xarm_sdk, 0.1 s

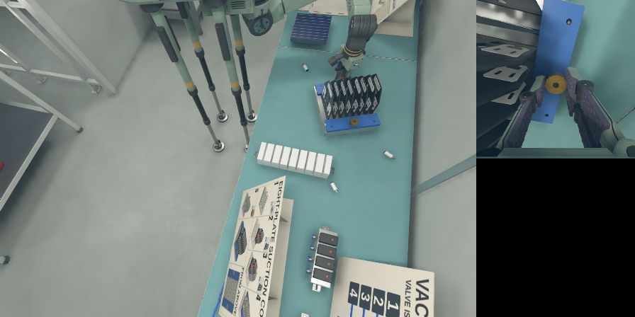R 581 -246 77, -1 0 -100, -36 93 0, 28. Base. Camera 326 -969 947, -15 37 -91, 99 8 -13
arm.set_servo_cartesian([580.8, -246.5, 77.2, -180.0, -0.6, -158.6])
arm.set_gripper_position(200)
base.move(0.0, 0.0, 0.0)

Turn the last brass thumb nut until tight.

arm.set_servo_cartesian([583.1, -245.5, 78.2, -179.8, -0.2, -187.2])
arm.set_gripper_position(160)
